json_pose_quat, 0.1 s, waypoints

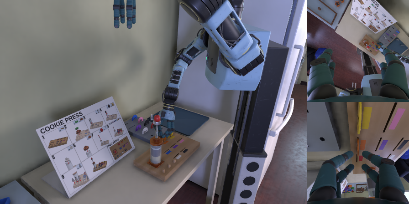R 303 -85 80, 18 36 -91, -84 55 5, 19, tips 19 -17 131, 19 17 131, -19 17 131, -19 -17 131. L 449 194 669, 0 0 -100, 0 -100 0, 112, tips 19 66 131, 19 -66 131, -19 -66 131, -19 66 131. Base. Camera 350 978 745, 1 -91 -41, -100 -2 2
{"right": {"position": [0.303, -0.085, 0.080], "rotation": [0.170, -0.461, 0.863, 0.120], "gripper": 0.019, "thumb": [0.019, -0.017, 0.131], "index": [0.019, 0.017, 0.131], "middle": [-0.019, 0.017, 0.131], "ring": [-0.019, -0.017, 0.131]}, "left": {"position": [0.449, 0.194, 0.669], "rotation": [0.000, 1.000, 0.001, -0.001], "gripper": 0.112, "thumb": [0.019, 0.066, 0.131], "index": [0.019, -0.066, 0.131], "middle": [-0.019, -0.066, 0.131], "ring": [-0.019, 0.066, 0.131]}, "base": [0.000, 0.000, 0.000]}

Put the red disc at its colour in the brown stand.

{"right": {"position": [0.313, -0.085, 0.120], "rotation": [0.170, -0.461, 0.863, 0.118], "gripper": 0.020, "index": [0.019, 0.018, 0.131], "middle": [-0.019, 0.016, 0.130], "ring": [-0.019, -0.016, 0.131]}, "left": {"rotation": [0.000, 1.000, 0.001, 0.000]}}
